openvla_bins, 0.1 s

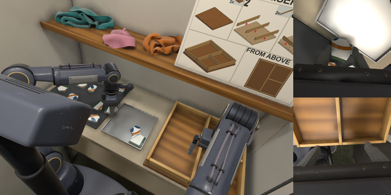R 209 210 600, -12 71 70, 91 36 -22, 110. L -174 56 880, -11 70 70, 10 71 -70, 51. Base. Camera 717, 12 -70 -70

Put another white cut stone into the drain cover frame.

128 128 128 128 128 128 255 131 132 124 130 118 117 109 128 128 128
